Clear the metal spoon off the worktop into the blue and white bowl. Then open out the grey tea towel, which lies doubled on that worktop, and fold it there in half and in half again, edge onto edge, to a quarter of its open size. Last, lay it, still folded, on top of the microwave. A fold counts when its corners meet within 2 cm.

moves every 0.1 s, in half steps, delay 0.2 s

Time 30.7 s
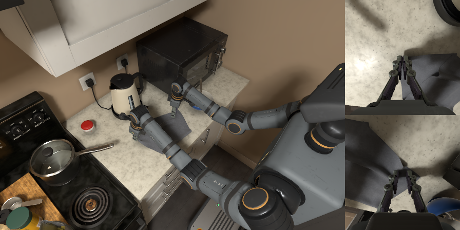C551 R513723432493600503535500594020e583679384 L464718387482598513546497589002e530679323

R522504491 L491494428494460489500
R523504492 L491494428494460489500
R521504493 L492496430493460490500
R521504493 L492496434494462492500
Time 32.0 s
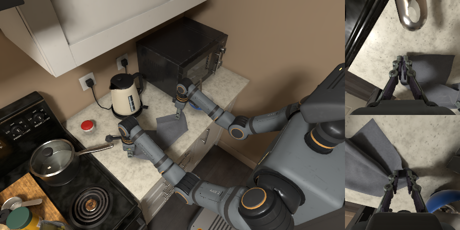C551 R519723430493600503535500594020e587684381 L460716362490600500497500600002e525683311

R455458492500486504500
R445460491500474509503
R442472490499464512500
R443482492500460513500
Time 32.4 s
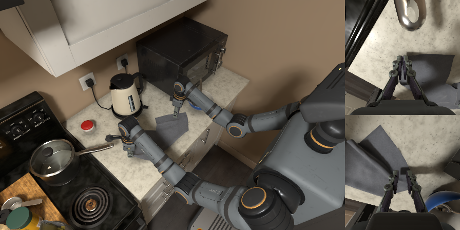C551 R515719429492600502531500595020e585681382 L460716362490600500497500600002e525684311

R445492491500458513500
R445494491500458513500
R443494492501456515500
R445494491501456515503
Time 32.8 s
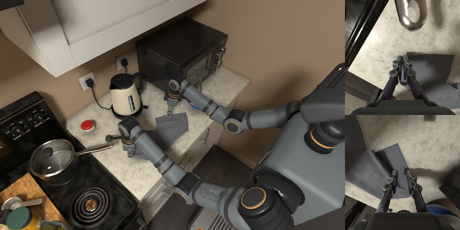C551 R505716428485599500508501600023e580676383 L460716362490600500497500600002e525684311

R448494491500458513500
R453494493502464512500
R469494496500476509500
R485496497501486506500
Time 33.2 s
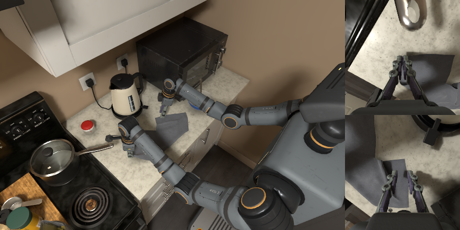C551 R495715426479598496483501599026e577671386 L460716362490600500497500600002e525684311

R499498498
hold
hold
L502498499
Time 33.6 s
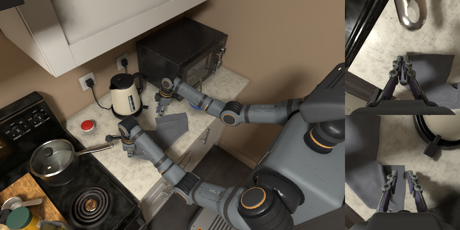C551 R492715426477597494475500597026e575667388 L460716362490600500497500600002e525684311

hold
hold
R501498497
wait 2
R504496498
hold
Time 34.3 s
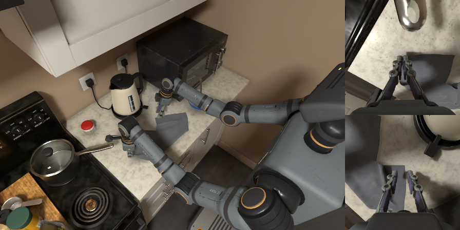C551 R492715426476597494475500597026e575668387 L460716362490600500497500600002e525684311

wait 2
R494510494500502500500
R487520489
R484528488
R490528490500502500500
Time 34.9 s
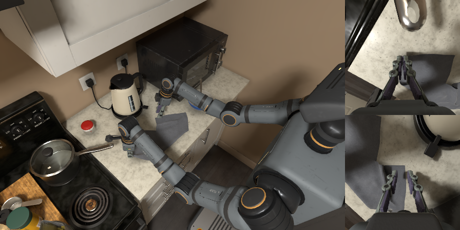C551 R492715426476597494475500597026e575668387 L460716362490600500497500600002e525684311

R496528493
R500524496
R501516497
hold
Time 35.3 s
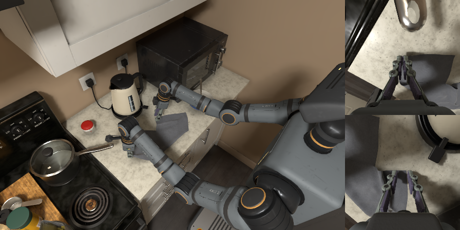C551 R489721424477597494476500597026e574665387 L460716362490600500497500600002e525684311

R504504498500500500490
R504504498500500500490
R504504498500500500490
R504504500500500500490
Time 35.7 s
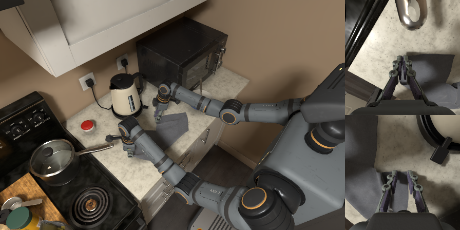C551 R488722424476597494476500597026e573665388 L460716362490600500497500600002e525684311

R506504499500500500492
R506502499500500500493
hold
R505502497500500500495
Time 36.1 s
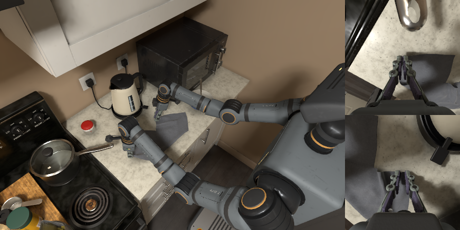C551 R488723424476597494476500597008e573665388 L460716362490600500497500600002e525683311

hold
hold
hold
hold
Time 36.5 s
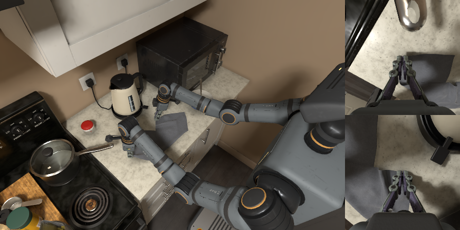C551 R488723424476597494476500597002e574665388 L460716362490600500497500600002e525683311

R512490498499506503500 L507480492510490502500
R521478498496510505500 L513460482520482503500
R532466497493516508500 L519442472530474505500
R536460495493518508500 L522436468533472503500
R540456495491520509500 L523436467533470503500
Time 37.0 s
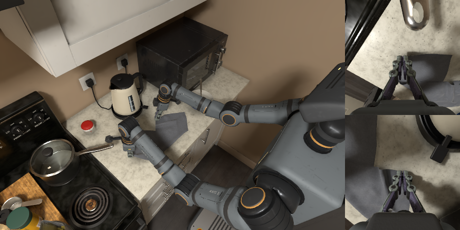C551 R489722424475597494479500598002e575668386 L461714361489599504493495600002e526685309

R541454496490520507500 L524436469532470501500
R541454496489522508500 L524436469532468501500
R541452496490522510500 L527434465534468500500
R541452496490524510500 L531434461531466499500
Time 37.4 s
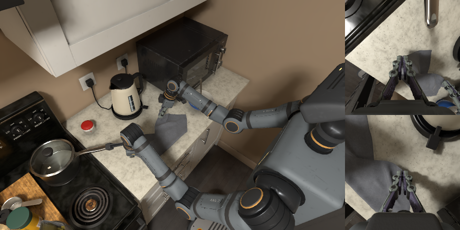C551 R495715424469595493490503599002e580676383 L464703356485597520477476594002e526690299

R543450495490522510500 L536432456530464497500
R543450495490522510500 L541430453528462497500
R545452494490522510500 L545428449524460494500
R545452494490524510500 L550426444520460491500
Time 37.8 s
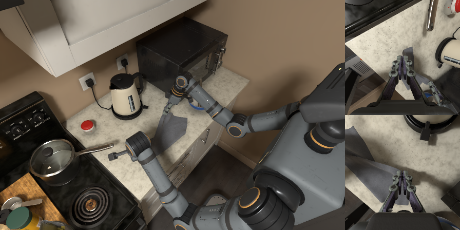C551 R501708423463593493501508600002e585682381 L468694351480592533462462584002e524692285

R546454493490524510500 L553428442516460487500
R548454493490524510500 L551434443512466480500
R552456491488522511500 L549444447508472473500
R553456490488522511500 L540458456504480464500
